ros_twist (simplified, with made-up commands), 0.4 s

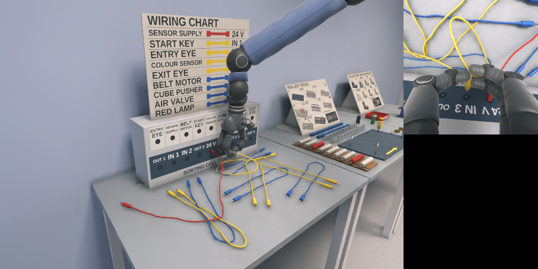R 737 -434 76, 5 -1 -100, 22 98 0, 0, tips 0 -12 158, 15 5 160, -15 11 160. Base. Camera 294 329 493, 58 -74 -36, -79 -61 -1

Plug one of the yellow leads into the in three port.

twist: {linear: {x: 0.019, y: -0.008, z: 0.000}, angular: {x: -0.01, y: -0.03, z: 0.11}}
gripper: {position: 0.000}
thumb: {thumb_x: 0.000, thumb_y: 0.000, thumb_z: 0.000}
index: {index_x: 0.000, index_y: 0.000, index_z: 0.000}
middle: {middle_x: 0.000, middle_y: 0.000, middle_z: 0.000}
cmd_vel: {linear: {x: 0.000, y: 0.000}, angular: {z: 0.000}}
